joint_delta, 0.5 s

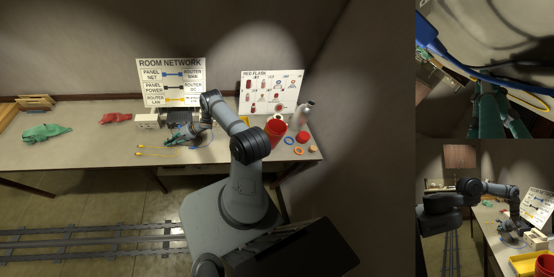R joints 32 -34 94 80 -59 -67 116, 603 172 20, 22 83 -51, -13 -50 -86, 14. Torso joints 915. Base. Camera 4 141 896, 50 -21 -84, -39 -92 0

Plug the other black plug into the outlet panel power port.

R512484439568509499491486 B500500500
